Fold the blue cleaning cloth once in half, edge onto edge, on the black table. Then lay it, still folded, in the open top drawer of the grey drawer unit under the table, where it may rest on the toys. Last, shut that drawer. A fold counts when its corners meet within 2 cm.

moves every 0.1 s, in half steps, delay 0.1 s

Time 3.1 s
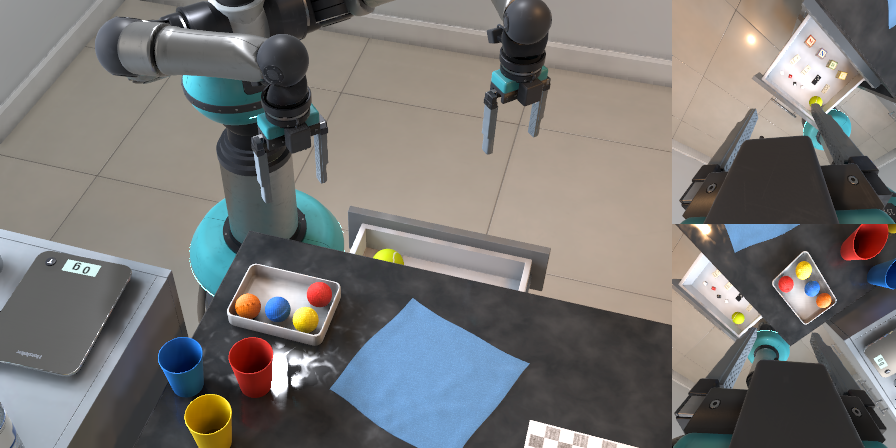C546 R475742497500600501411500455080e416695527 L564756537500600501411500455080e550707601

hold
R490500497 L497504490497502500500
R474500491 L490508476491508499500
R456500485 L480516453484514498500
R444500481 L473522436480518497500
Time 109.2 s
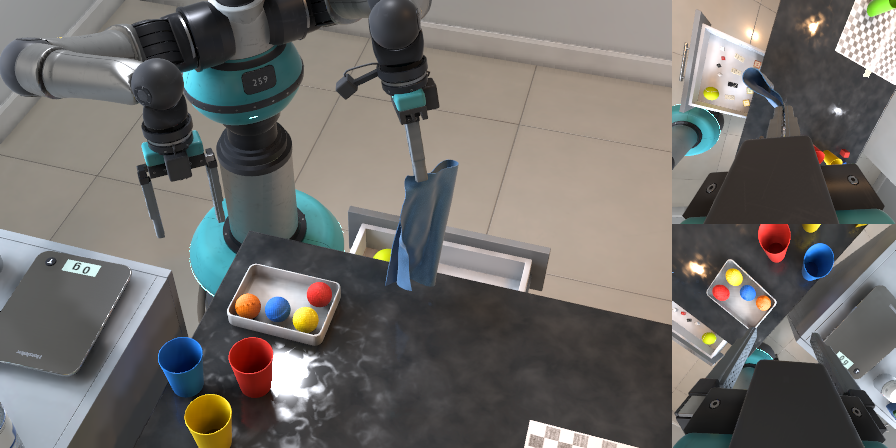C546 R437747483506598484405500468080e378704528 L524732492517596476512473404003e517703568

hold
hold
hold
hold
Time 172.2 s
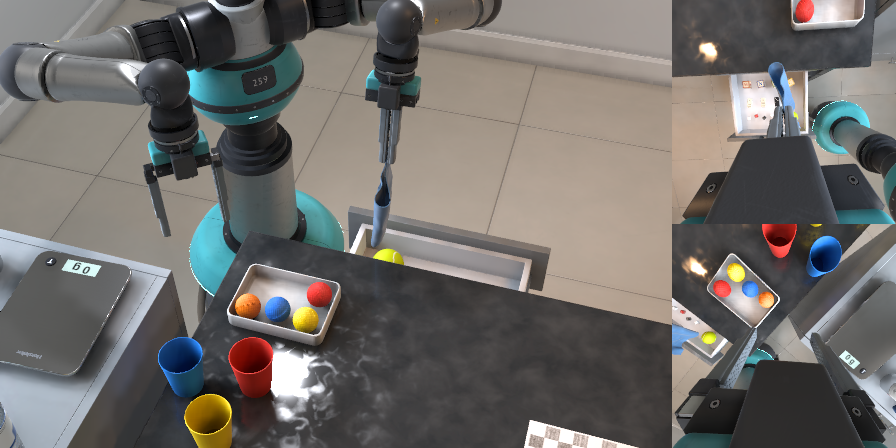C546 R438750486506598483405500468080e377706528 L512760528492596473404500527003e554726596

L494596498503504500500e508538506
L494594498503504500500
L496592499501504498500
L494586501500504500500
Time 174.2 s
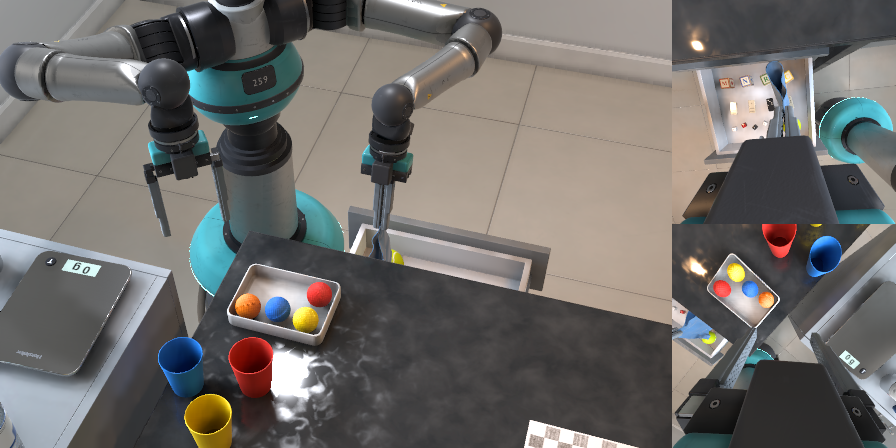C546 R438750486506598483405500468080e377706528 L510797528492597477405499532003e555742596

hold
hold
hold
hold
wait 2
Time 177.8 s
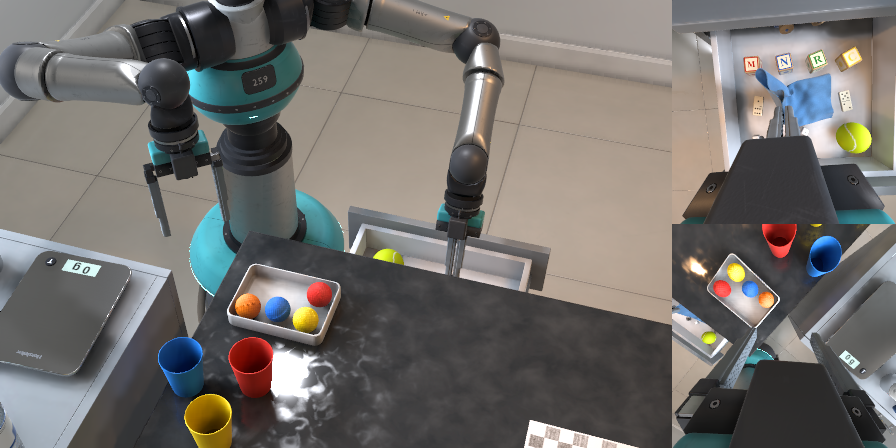C546 R438750486506598483405500468080e377706528 L544833525490593466404500528003e558757610

L549536491501498498500
L549538491501498498500
L549538491501498498500
L548536493503496500500
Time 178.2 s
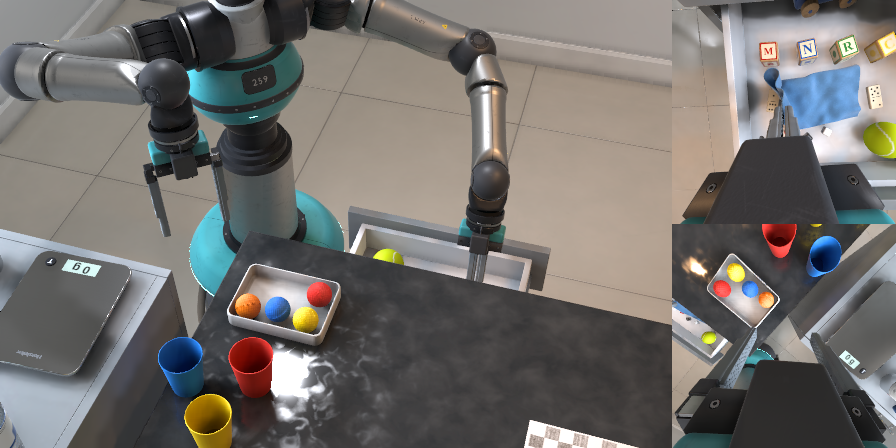C546 R438750486506598483405500468080e377706528 L555841523491594467404500527003e556760606

L540532492
L531532495
L520530497
L511528498
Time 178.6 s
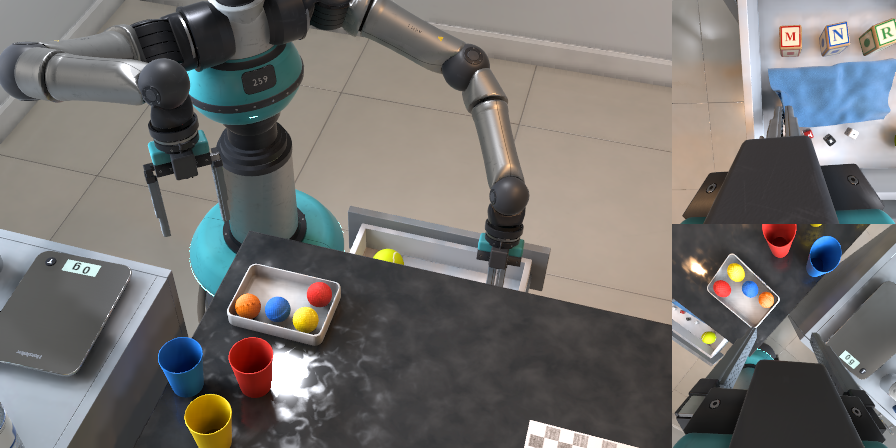C546 R438750486506598483405500468080e377706528 L563849522491594468403499525003e552765601

L506518499
hold
L500500500501500498500
L500500500
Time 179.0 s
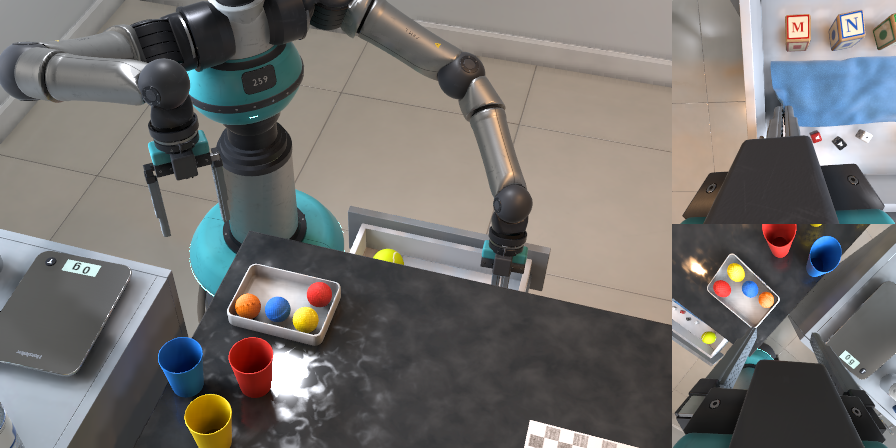C546 R438750486506598483405500468080e377706528 L565853522491594468403500525003e550767599

hold
L500498500500500500522
hold
L502500501
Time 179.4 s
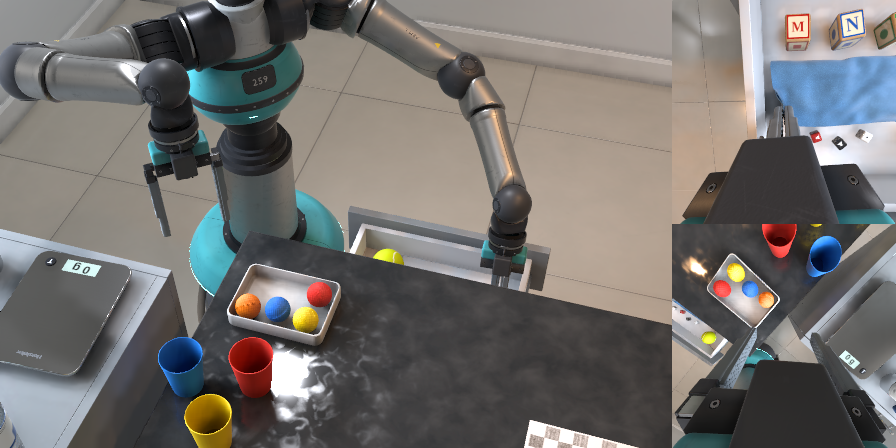C546 R438750486506598483405500468080e377706528 L565853522492594468403500525004e550767599

hold
hold
hold
L500498500
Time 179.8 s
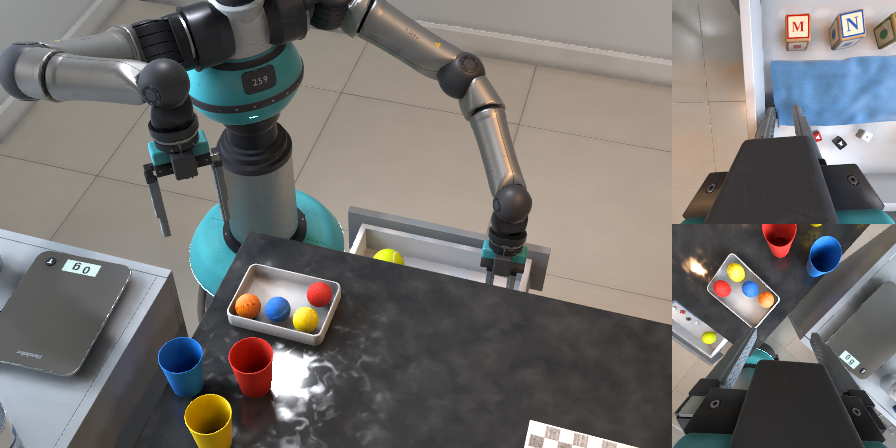C546 R438750486506598483405500468080e377706528 L565853522492594468403500525025e550767599

L500482500
L500462500e516474512
L499446504e522464521
L497438515e524462532
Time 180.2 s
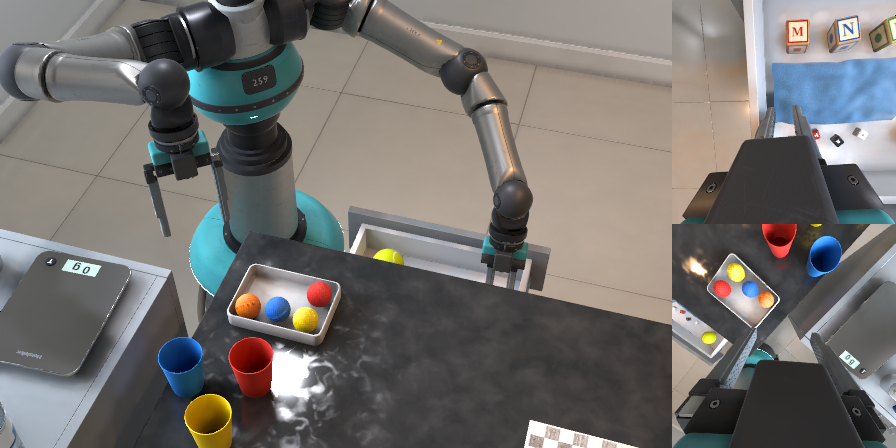C546 R438750486506598483405500468080e377706528 L565849522492594468403500525025e552764600

L495432534
L493436547
L493450544
L494466532
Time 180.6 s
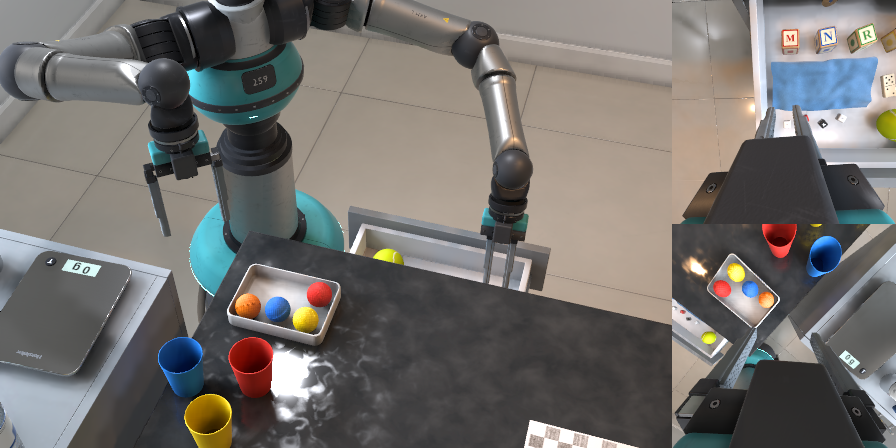C546 R438750486506598483405500468080e377706528 L564835528492594468403501525025e558756610

L497484518
hold
L500500500
hold
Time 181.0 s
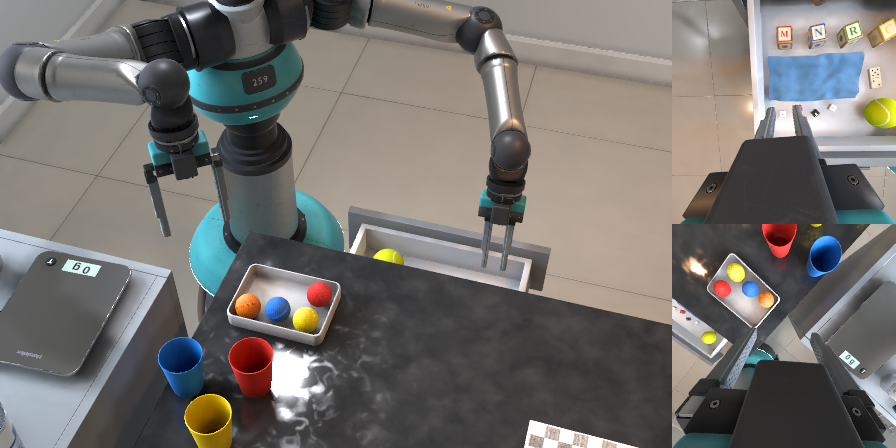C546 R438750486506598483405500468080e377706528 L563830533492594468403500525025e559754616

L498500503500500500497
L494500515500500500497
L487498535502502501495
L479498559503504500500
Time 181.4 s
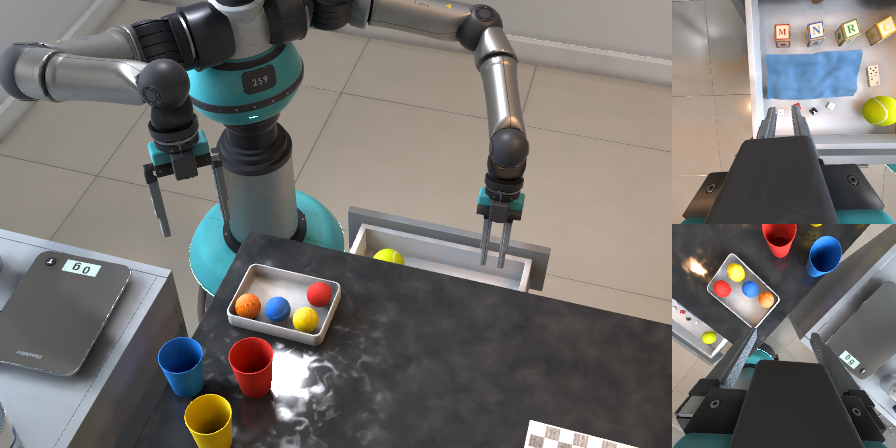C546 R438750486506598483405500468080e377706528 L563830535492594468403500525018e560753617

L471498580504504498494
L467498592506504499500
L466496594506504499497
L464496597506504499500
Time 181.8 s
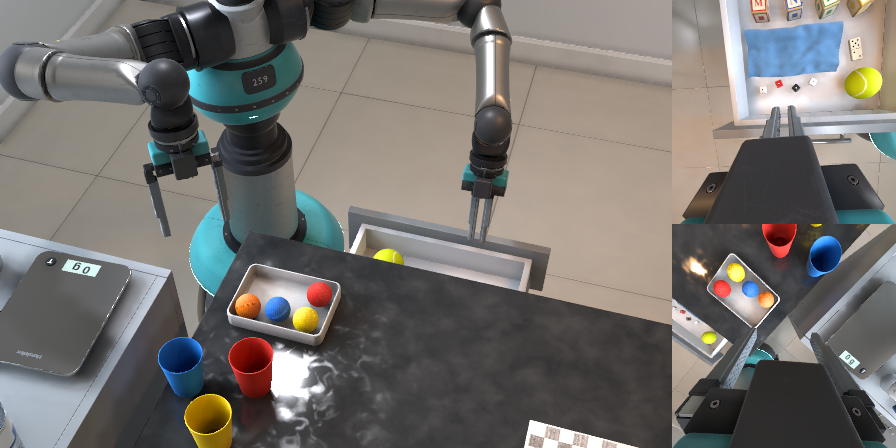C546 R438750486506598483405500468080e377706528 L556829553492595471404500528007e560750631

L463498594504504501495
L468510581504504501500
L475524561504504501500
L483540537
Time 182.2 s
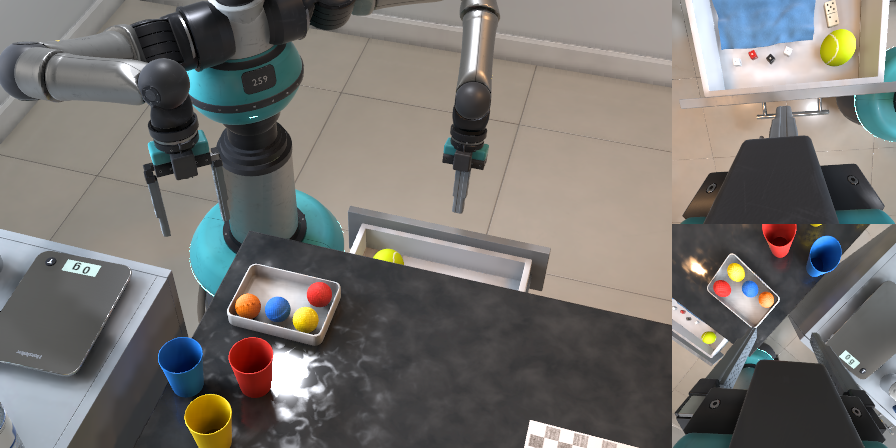C546 R438750486506598483405500468080e377706528 L549830571492596475405500531000e558745647

L493552517
L496556502
L496552495
L495536486
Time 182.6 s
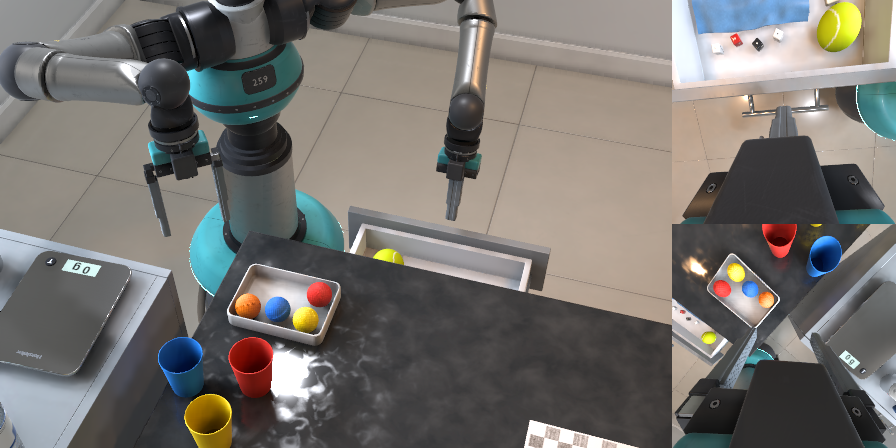C546 R438750486506598483405500468080e377706528 L547841575491597475405499532000e558747647

L494520478
L493506472
L491502471e506506472
L491500471
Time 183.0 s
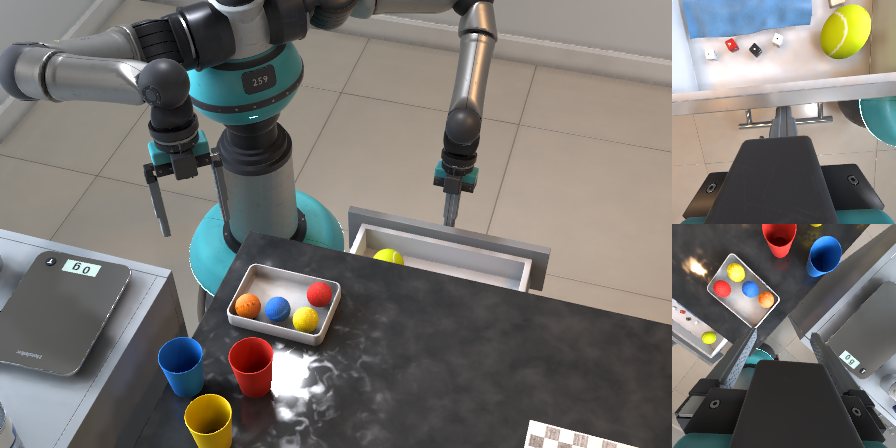C546 R438750486506598483405500468080e377706528 L546845570491597476405499532000e558751642

L490498466
L487498461497502500500
L485498452494502501500
L479498440490500503500
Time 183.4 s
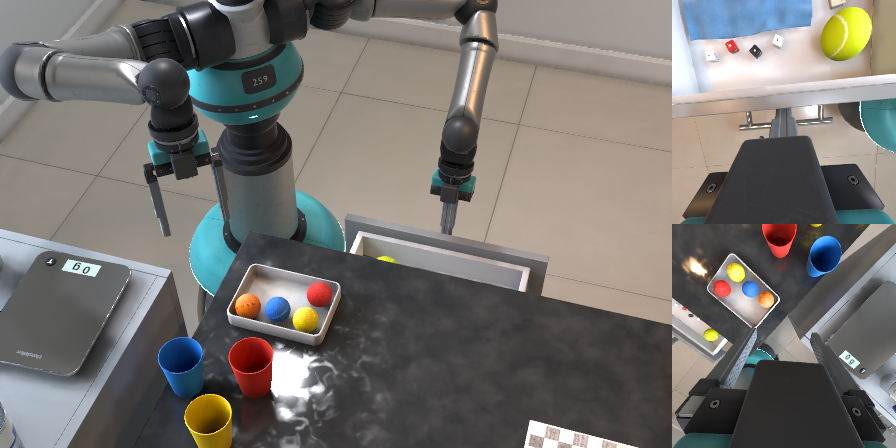C546 R438750486506598483405500468080e377706528 L544845563491597475405500532000e559752636

L476498431489500505500
L473498421488500503500
L471498417488500503500
L471496414488500503500
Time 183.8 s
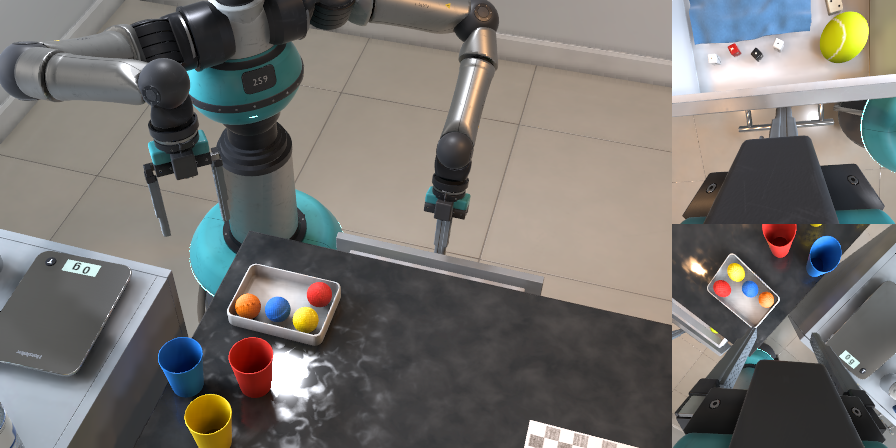C546 R438750486506598483405500468080e377706528 L539846549490594469405500532000e559756627

L471496414488500503500
L471496414486500505500
L471496414486500505500
L470496416489500505500
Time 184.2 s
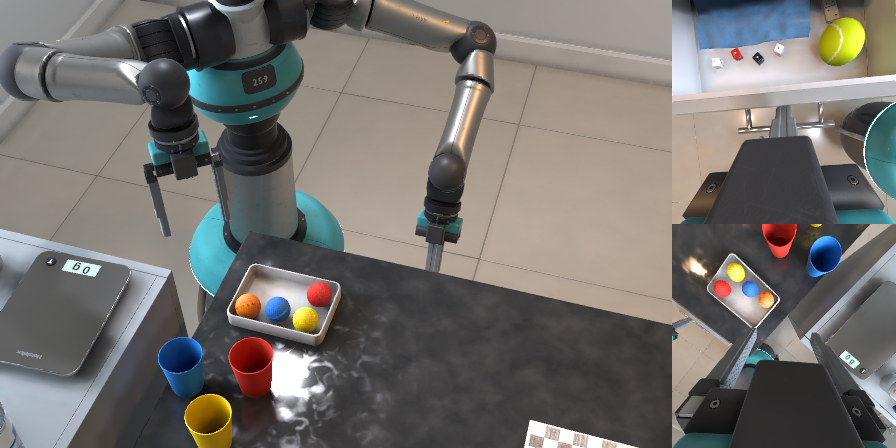C546 R438750486506598483405500468080e377706528 L533846532487591462405500532000e557761616

L470496416489502505500e480516439
L471496417488502503500e480512443
L472496423488500503500e478512449
L475496432489500505500
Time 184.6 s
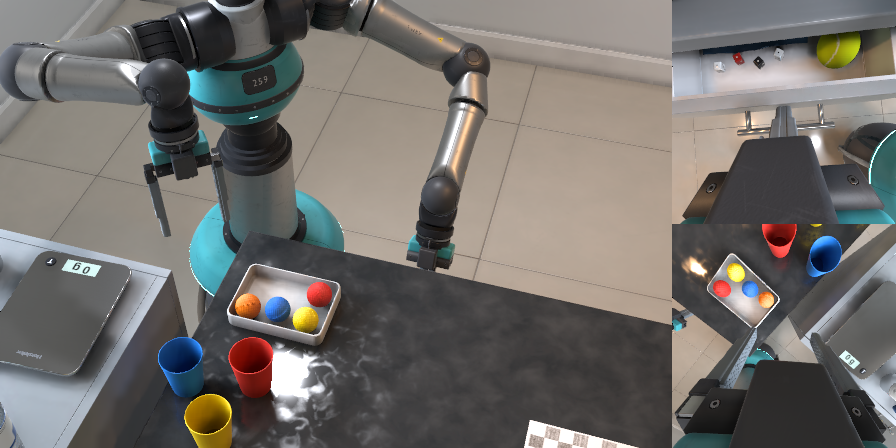C546 R438750486506598483405500468080e377706528 L528846515485588455405500532000e553765603

L478496442490500503500
L483496455493500502500
L489496467494500501500
L494498481
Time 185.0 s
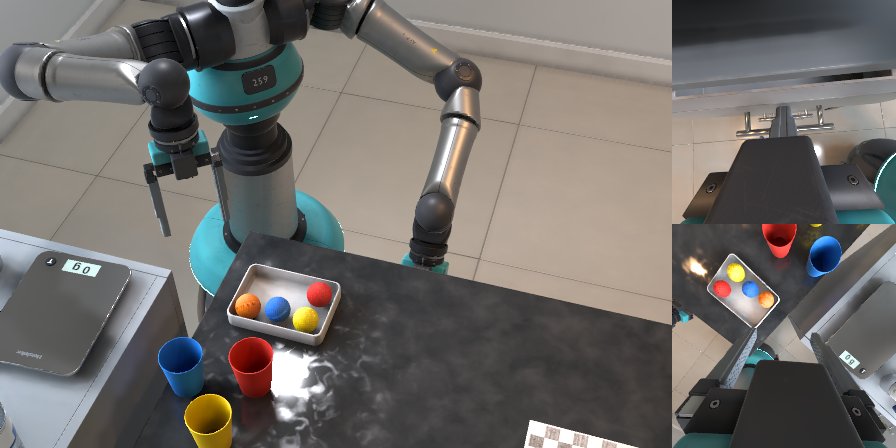C546 R438750486506598483405500468080e377706528 L524845504483585451405499532000e548768595

L498498493497500500500
hold
hold
L500500500
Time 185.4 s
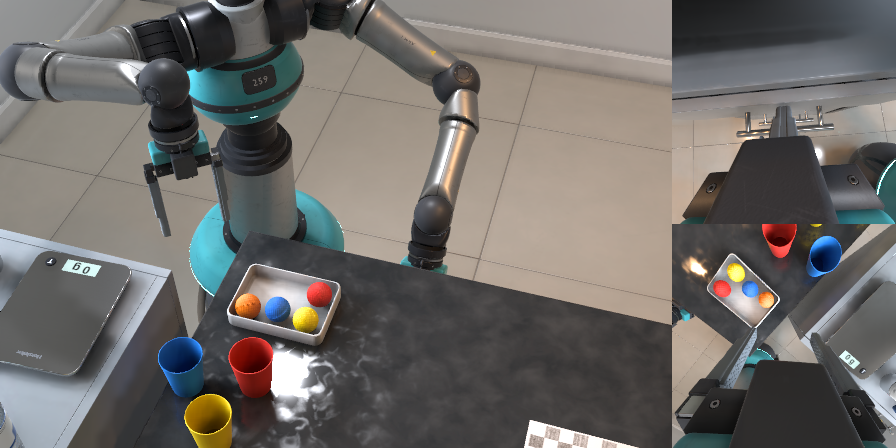C546 R438750486506598483405500468080e377706528 L523845503483585450405500532000e548768594

L498500496
L497500490
L497500488
L497500488
L497500488
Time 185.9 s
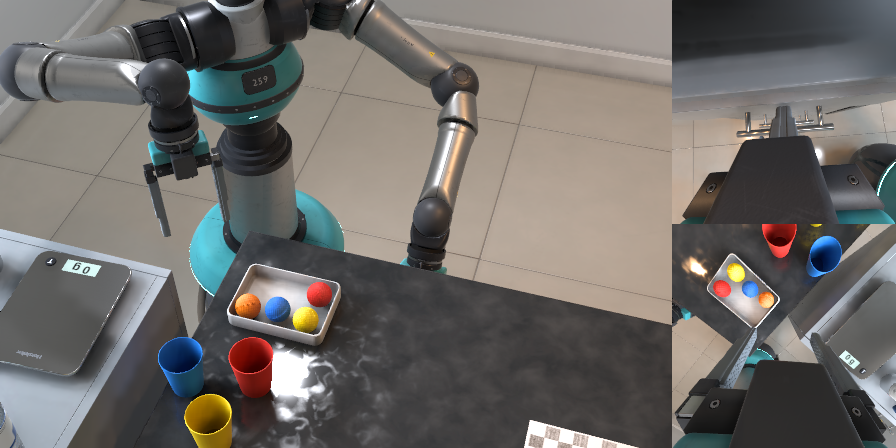C546 R438750486506598483405500468080e377706528 L523845501483585450405500532000e547768592

L497500488
L497500488
L497500490
L495500489
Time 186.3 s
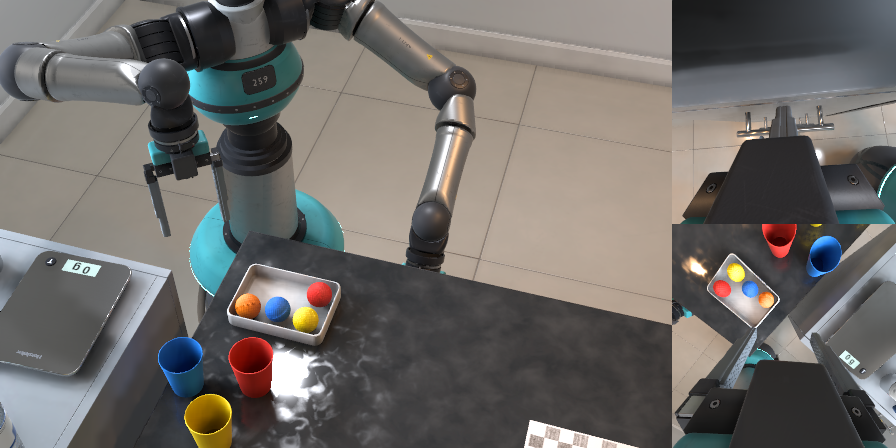C546 R438750486506598483405500468080e377706528 L522845499483585450405500532000e545769590

L495500486
L500500500
hold
hold
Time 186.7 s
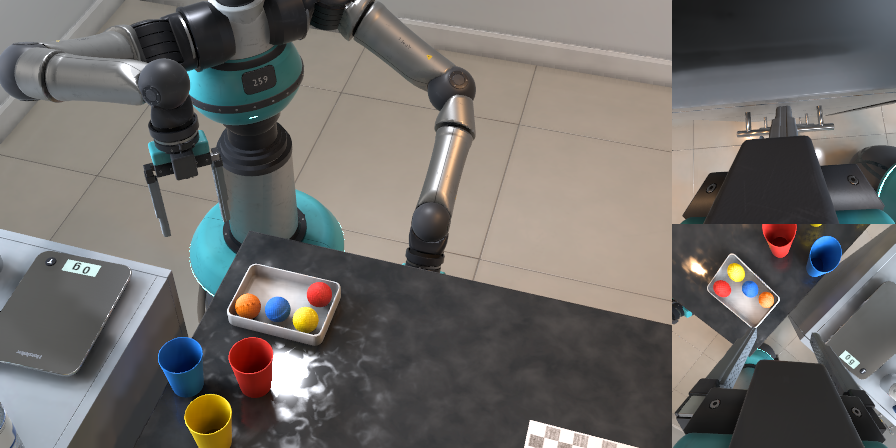C546 R438750486506598483405500468080e377706528 L522845499483585450405500532000e545769590

hold
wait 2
L503492512
L508482526500500500528
L515472541
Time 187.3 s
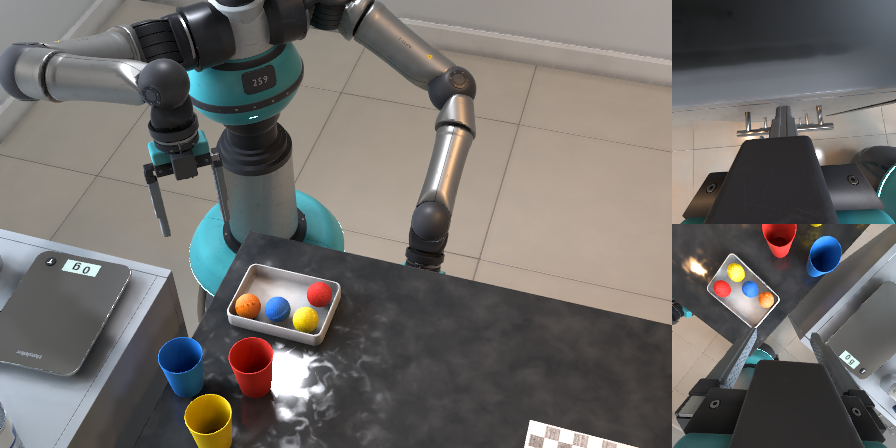C546 R438750486506598483405500468080e377706528 L522844500483585450405500532000e546768591

L517468555500500500540
L522464565500500500540
L524462569500500500540
L519468559502500501540
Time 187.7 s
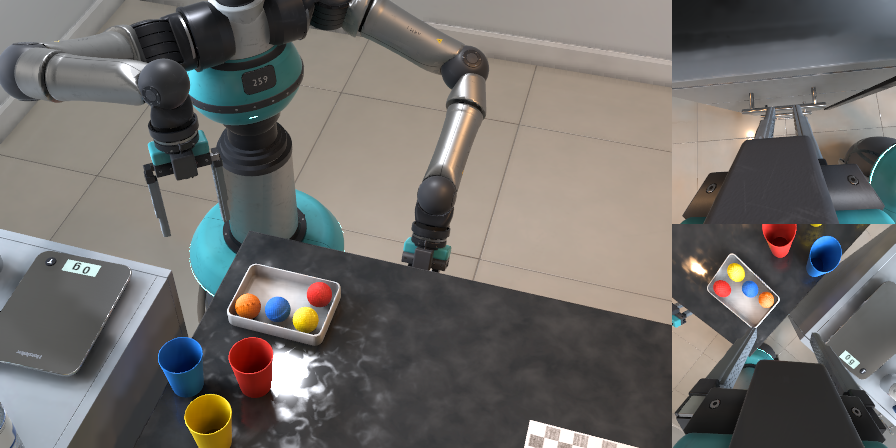C546 R438750486506598483405500468080e377706528 L526838511483585449405500532030e553764602

L512480541502502501540
L506490519500502500532
hold
hold
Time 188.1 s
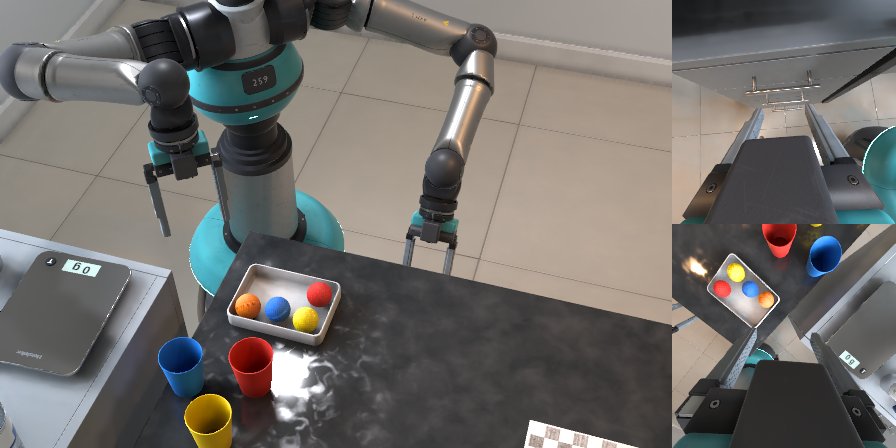C546 R438750486506598483405500468080e377706528 L529832520483585449405500532066e557760612

L500502500
hold
hold
hold
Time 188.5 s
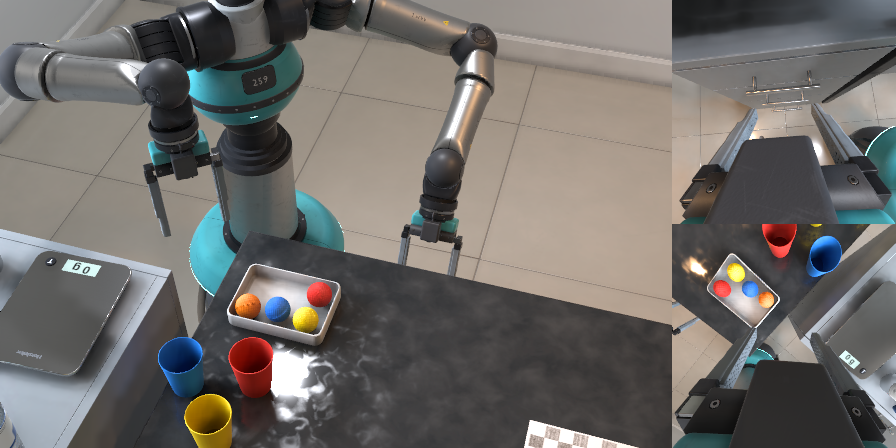C546 R438750486506598483405500468080e377706528 L529833520483585449405500532080e557760612

hold
hold
hold
hold
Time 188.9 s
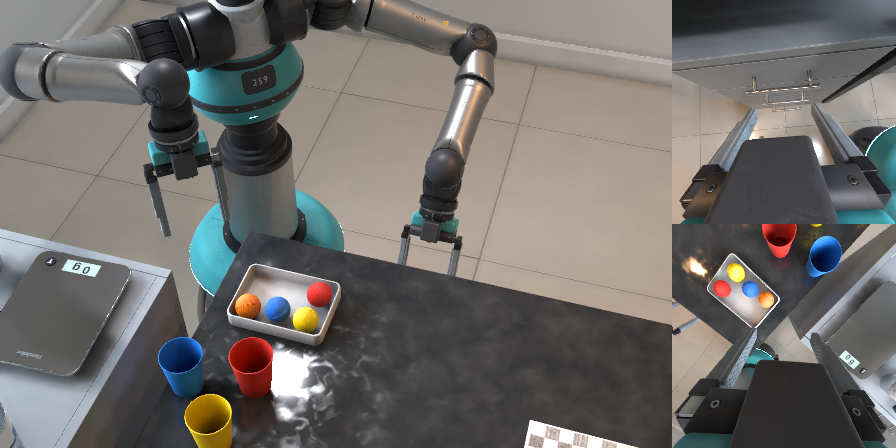C546 R438750486506598483405500468080e377706528 L529833520483585450405500532080e557760612

hold
hold
hold
hold
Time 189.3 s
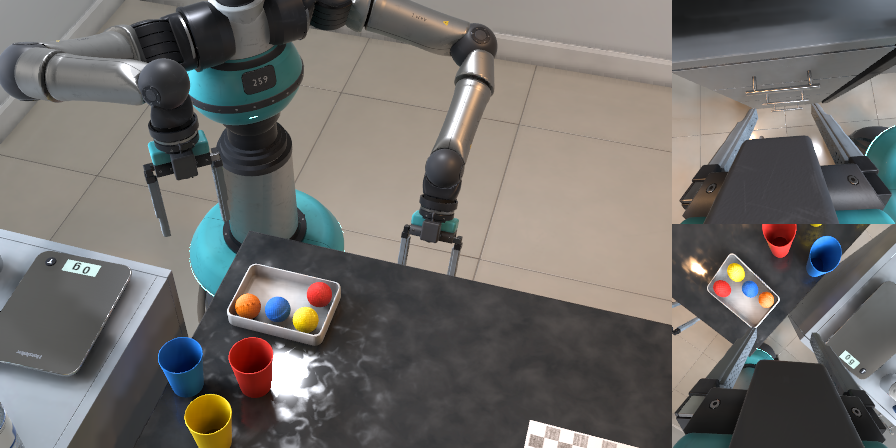C546 R438750486506598483405500468080e377706528 L529833520483585450405500532080e557760612

done
